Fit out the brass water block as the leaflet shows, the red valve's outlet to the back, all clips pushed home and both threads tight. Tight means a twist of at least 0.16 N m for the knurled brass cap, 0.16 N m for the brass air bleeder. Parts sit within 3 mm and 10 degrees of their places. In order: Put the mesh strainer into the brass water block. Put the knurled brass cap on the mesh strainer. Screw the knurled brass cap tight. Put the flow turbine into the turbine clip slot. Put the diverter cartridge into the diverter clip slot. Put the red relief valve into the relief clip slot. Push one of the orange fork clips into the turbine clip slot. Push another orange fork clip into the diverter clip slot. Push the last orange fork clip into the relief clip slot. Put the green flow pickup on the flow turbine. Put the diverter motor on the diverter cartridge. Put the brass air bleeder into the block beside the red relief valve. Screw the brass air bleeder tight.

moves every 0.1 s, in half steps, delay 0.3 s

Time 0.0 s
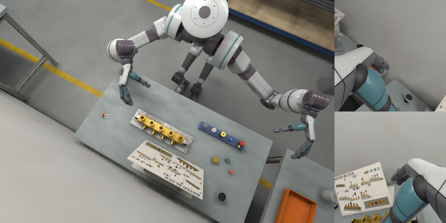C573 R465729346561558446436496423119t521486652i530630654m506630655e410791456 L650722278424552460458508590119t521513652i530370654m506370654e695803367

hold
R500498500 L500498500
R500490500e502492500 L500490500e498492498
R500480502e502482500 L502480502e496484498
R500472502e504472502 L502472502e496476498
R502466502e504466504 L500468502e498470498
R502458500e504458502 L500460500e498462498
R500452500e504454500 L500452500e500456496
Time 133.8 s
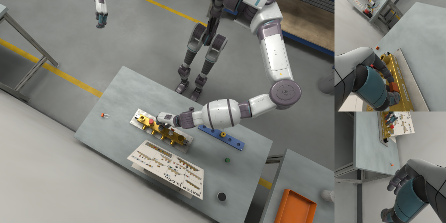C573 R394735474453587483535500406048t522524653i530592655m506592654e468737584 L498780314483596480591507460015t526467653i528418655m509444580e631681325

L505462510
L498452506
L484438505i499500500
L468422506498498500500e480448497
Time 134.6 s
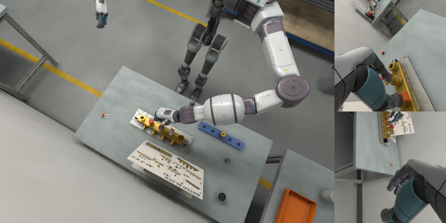C573 R394734474453587483535501406048t522524653i530592655m506592654e468737584 L496764317483596479591507460020t522470653i522413655m509446592e631670325

L397488521492492500500e391464510
L397500523494492500500e389476514
L395496522492492502500e393482518
L397500523492492502500e395492520
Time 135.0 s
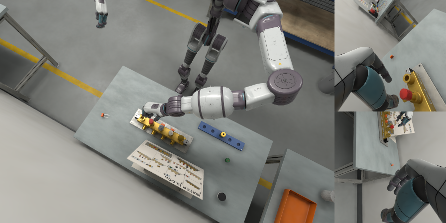C573 R394734474453587483535501406048t522524653i530592655m506592654e468737584 L478753320484595474593506464020t522470653i522413655m508446593e614660325

L397502523492492502500e397500525
L395500520492492502500e398506531
L395500520492492502500e400510535
L395500520492492502500e400514539
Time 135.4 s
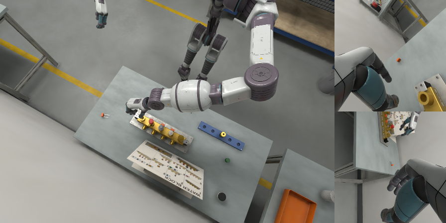C573 R394735474453587483535501406048t522524653i530592655m506592654e467737584 L456753325487594469595504470020t522470653i522413655m508446593e591656329

L397504523492492502500e401518545
L397502523490492501500e401520551
L397508523490494501500e401526557
L399520521492494500500e401538561
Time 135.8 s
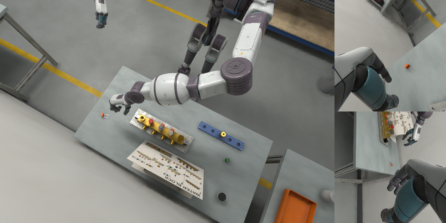C573 R394735474453587483535501406048t522524653i530592655m506592654e467737584 L434753329489593464597502475020t522470653i522413655m508446593e569658336

L403538519492494502500e411566559
L413556515492494502500e427600556
L433580512494494502500e445624551
L452590507494496502500e459628552
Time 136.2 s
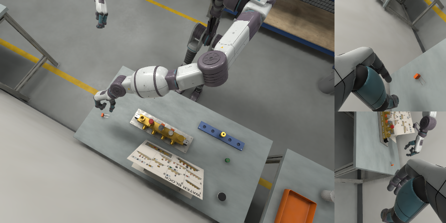C573 R394735474453587483535501406048t522524653i530592655m506592654e468737584 L412755333491591458598500480020t522470653i522413655m508446593e548664348

L472598503e473626549
L484598501496498502500e483614547
L494582500e492588538
L500560500e497560526
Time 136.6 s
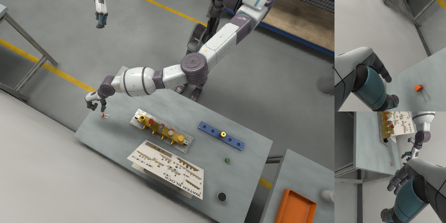C573 R394735474453587483535501406048t522524653i530592655m506592654e468737584 L396769336493589455599500484020t522470653i522413655m508446593e534688360

L502528496e501530512
Le502514504
hold
hold
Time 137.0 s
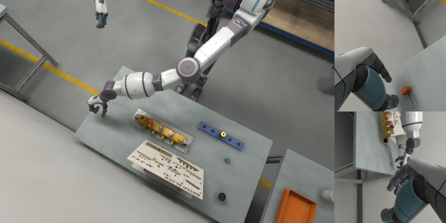C573 R394735474453587483535500406048t522524653i530592655m506592654e468737584 L394785336493589454599500485020t522470653i522413655m508446593e531706368

L500504500
hold
L500508500
L500516500502498504500
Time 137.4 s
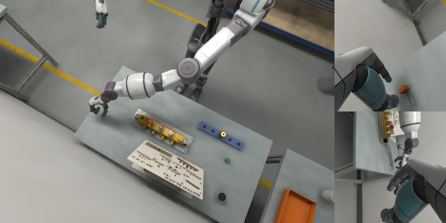C573 R394735474453587483535500406048t522524653i530592655m506592654e468737584 L394787336493588453599500485020t522470653i522413655m508446593e532708369

L500528502502496506500
L500536500502494508500
L500534500502496508500
L500528500500498506500
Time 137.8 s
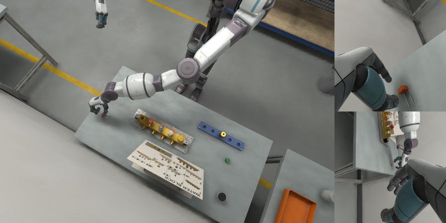C573 R394735474453587483535500406048t522524653i530592655m506592654e468737584 L394788336492588454599501485020t522470653i522413655m508446593e532709370

L500518500500498504500
L500508500
hold
hold
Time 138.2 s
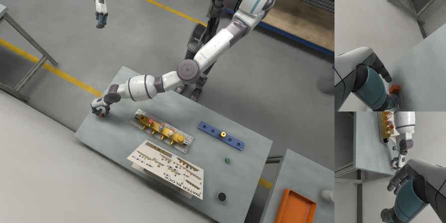C573 R394735474453587483535500406048t522524653i530592655m506592654e468737584 L394796336489588454599506489020t522470653i522413655m508446593e533714371

hold
Lt501497500i501505500
L500502498500500502500t501496500i501506500
Li501506500
Lt501496500i501506500
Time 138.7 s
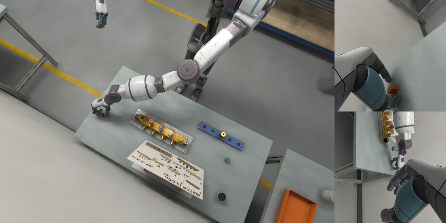C573 R394735474453587483535500406048t522524653i530592655m506592654e468737584 L394796336489588454599507489020t521470653i522413655m508446593e533715371

L498502500t501496500i500506500
Li500506500
Lt501496500i500506500
Lt501496500i501506500
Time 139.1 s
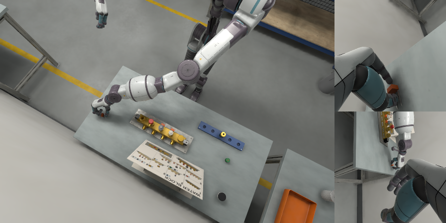C573 R394735474453587483535501406048t522524653i530592655m506592654e468737584 L394796336488588454599508489013t521467653i524420655m508446593e533715371

Lt501496500i501506500
Lt501496500i501506500
Lt501495500i501506500
Lt501500500i500502499
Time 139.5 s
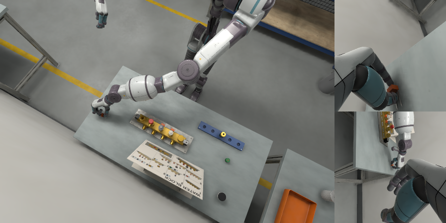C573 R394735474453587483535500406048t522524653i530592655m506592654e468737584 L394796336488588454599508489006t520463653i524427655m508446593e533715371

Lt502491497i502511496m500500498
Lt503480493i504521491m501500496
Lt504471489i505528487
Lt503475492i503525489m500500496
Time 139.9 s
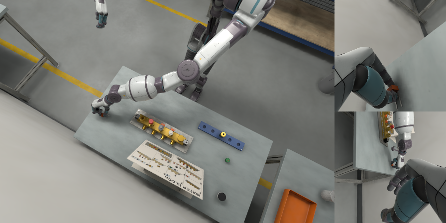C573 R394735474453587483535500406048t522524653i530592655m506592654e468737584 L394796336488588454599508489001t521461654i525432656m508446593e533715371

Lt505473491i503527487m500500496
Lt506472490i504528486m500500496
L500496500t507474490i504527487m500500496
L504480500500502500500t507480493i504521491m500500496
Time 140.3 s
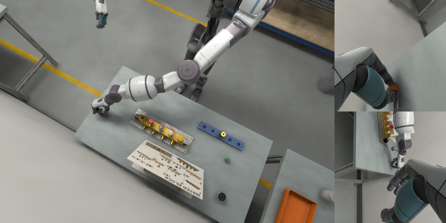C573 R394735474453587483535500406048t522524653i530592655m506592654e468737584 L394796336488588454599508489000t519459652i527434655m509446589e533715371

L512470503500510500500t506487497i502514495m500500496
L530472510500526500500i502513495m500500496
L545480518500542500500t506483495i503517493m500499497e568502433
L553486519500548500500t506479493i504520491m500499498e573506436
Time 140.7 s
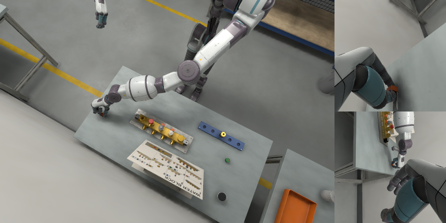C573 R394735474453587483535500406048t522524653i530592655m506592654e468737584 L394795337488588454599508489000t518459652i525434655m509446583e534714370

L555492521502552500500t505476492i504523490m500499499e565506447
L553494521502552498500t506474490i504525488e558510459
L551496521502550498500t506472489i503528486e552522473
L553500523504552498500e547534484
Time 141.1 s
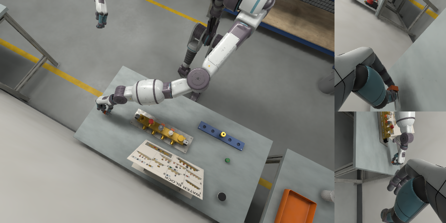C573 R394735474453587483535500406048t522524653i530592655m506592654e468737584 L402790340476588458593507463000t520459653i526434655m509445579e547713357

L555496523504556500500e541536490
L557498523502558500500t508472489
L557500523502558498500
L555500523502558498500
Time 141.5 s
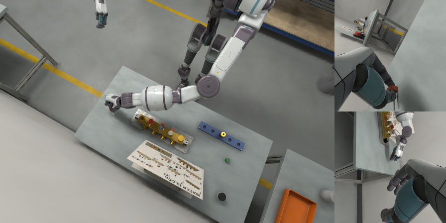C573 R394735474453587483535500406048t522524653i530592655m506592654e468737584 L413789345463588469573507432000t519459652i525434655m509444579e559717350

L555502523502558498500
L555504523502558498500e490498505
L555502523502558498500e484490505
L555502521502558498500e478488509
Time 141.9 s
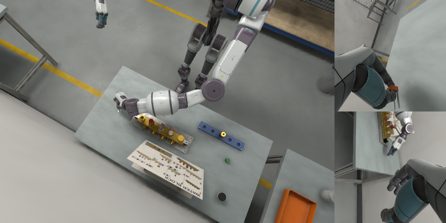C573 R394734474453587483535500406048t522524653i530592655m506592654e468737584 L425788351454588487538507408000t519459652i525434655m509444579e564723349

L553506523500558496500e473490511
L551504523500558496500e469488512
L551506525500558496500e467488514
L553508525500558498500e467486514
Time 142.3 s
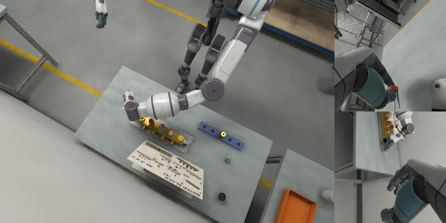C573 R394735474453587483535500406048t522524653i530592655m506592654e468737584 L437789356452588508497507400000t519459652i525434655m509444579e563722350

L551512525500558498500e467480512
L547516523500554496500e467484514
L541522520500548496500e469494516
L529528514500532496500e477502519
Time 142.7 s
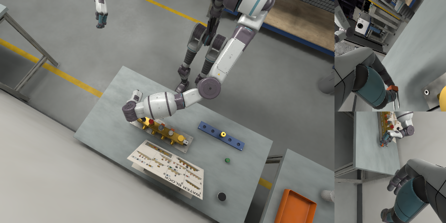C573 R394735474453587483535500406048t522524653i530592655m506592654e468737584 L448790362460588526456507410000t519459652i525434655m509444579e559720351

L514528509500516498500
L504522504t509473490i505526488
Lt508480494i504520492m500499499
L500500500498502498500t507486496i502513495m500499498
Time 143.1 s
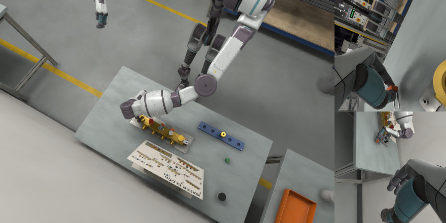C573 R394735474453587483535500406048t522524653i530592655m506592654e468737584 L457794366471588538430508429000t519459652i525434655m509444579e554719354

Lt506485496i501515494m500500499
L500504500500500500500i500516493
Lt502494499i502507498
L500500500t500499500i502500500
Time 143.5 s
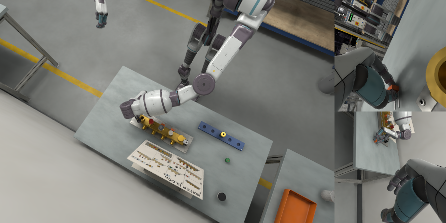C573 R394734474453587483535500406048t522524653i530592655m506592654e468737584 L458796367473588538428508431000t522459652i528433655m509444578e552719356

L500498500t500500499
Lt500500499i501499500
L498498500i501499500
L500496500t500501500i501498500
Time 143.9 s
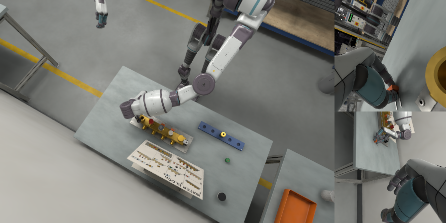C573 R394735474453587483535500406048t522524653i530592655m506592654e468737584 L458796367473588538428508431001t522460653i527433655m509444578e552720355

Lt500505500i500492499m500500503
Lt500510500i497486499m500502508
Lt500510501i496486500m500501510
Lt500506501i496491501m500501509
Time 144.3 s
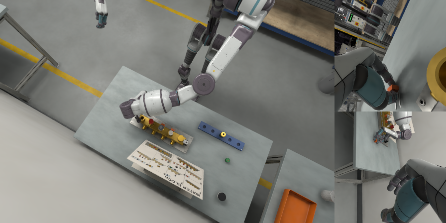C573 R394735474453587483535500406048t522524653i530592655m506592654e468737584 L458796367473588538428508431003t521461652i528431655m509444578e552720355

Lt500501500i497497500m500500507
L500484500500498500500t500501500i498497500
L500464500500494500500t501500500m500500503
L502460500500478502500t500500501
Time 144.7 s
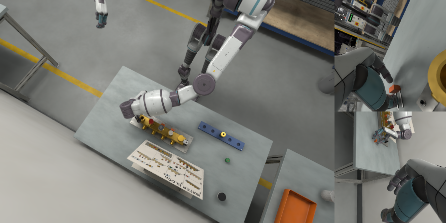C573 R394735474453587483535500406048t522524653i530592655m506592654e468737584 L458796367473588538428508431020t521471653i525416655m509446588e553719355

L504472502500458504500t500499500e577506454
L506484504500448504500e593516453
L506488504500446504500e594520459
L506494504502444504500e592522467
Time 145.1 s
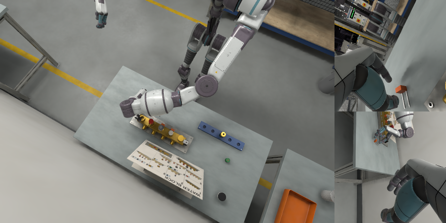C573 R394735474453587483535500406048t522524653i530592655m506592654e468737584 L458790367470588536433507426021t522472653i523413655m509446593e557718351

L502494504502444506500
L502494506500446506500
L504498508500446504500
L502494506498446504500e569500480
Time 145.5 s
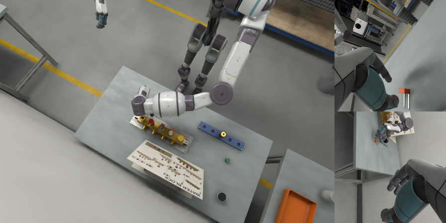C573 R394735474453587483535500406048t522524653i530592655m506592654e468737584 L458787367457588520467505406020t522471653i523413655m509446593e576722343

L502494506498446504500
L500494506498444504500
L500496506498444504500
L500498508498448504500e532498494
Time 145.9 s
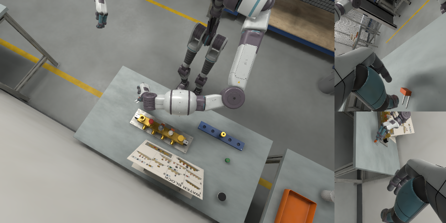C573 R394735474453587483535500406048t522524653i530592655m506592654e468737584 L458786368451587499506502400021t521471653i523413655m509446593e592723338

L500500508498450504500e526522505
L498506506498456504500e517534513
L498512504498466504500
L498512502498480502500
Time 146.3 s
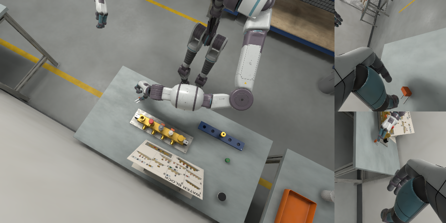C573 R394735474453587483535500406048t522524653i530592655m506592654e468737584 L458785368455586478545500411021t521471653i523413655m509446593e600721336

hold
hold
hold
hold
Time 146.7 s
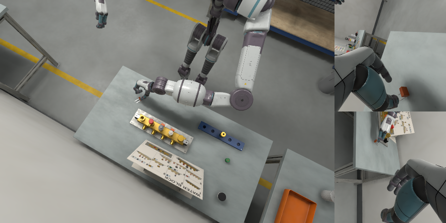C573 R394735474453587483535500406048t522524653i530592655m506592654e468737584 L458787369461586466566500425021t521471653i523413655m509446593e603727338

hold
L500510496502502502500
L503522490504504504500
L503534490506504504500
L502536494506506506500
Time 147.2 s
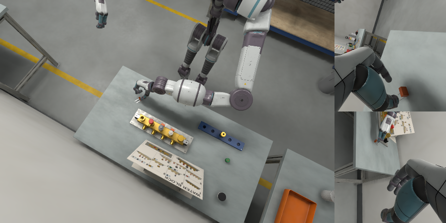C573 R394735474453587483535500406048t522524653i530592655m506592654e468737584 L458787369461585466566500425021t521471653i523413655m509446593e603728338

L502532496506506504500
L502522496504504504500
L500512498
hold
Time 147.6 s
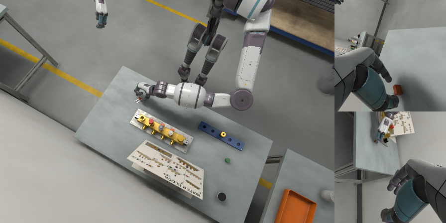C573 R394735474453587483535501406048t522524653i530592655m506592654e468737584 L458793367457585470564505423021t521471653i523413655m509446593e605730339

hold
L500502500502502500500t500499500i500503500
L500500500502504500500t500495500i500506500
Lt501492500i501509500
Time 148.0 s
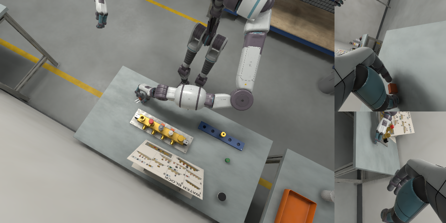C573 R394735474453587483535500406048t522524653i530592655m506592654e468737584 L458796367455585472562508422021t521471653i523413655m509446593e605731340

L498500500500502500500t501489500i501508500
Lt501491500i501506500
Lt500501500i500502500
Lt501492497i502513496m500500498
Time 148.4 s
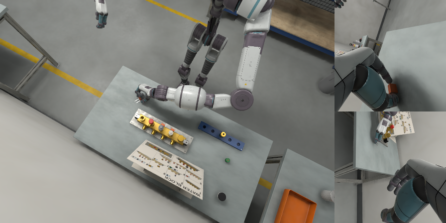C573 R394735474453587483535500406048t522524653i530592655m506592654e468737584 L458796367454585474561508421014t521467653i523419655m509446593e605730339

L500502500t502481493i504524491m500501496
Lt503471490i505529488
L500500500m500500496
L500498500t504471490i505528489m500500496
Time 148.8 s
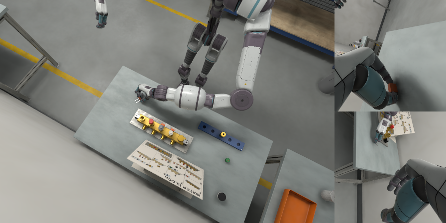C573 R394735474453587483535500406048t522524653i530592655m506592654e468737584 L458796367454585474560508421008t521463653i524423655m509446592e605730339

L500486500m500500496
L504474496500498500500m500500496
L515466485500494500500
L529466474500488500500m500500496e535480486
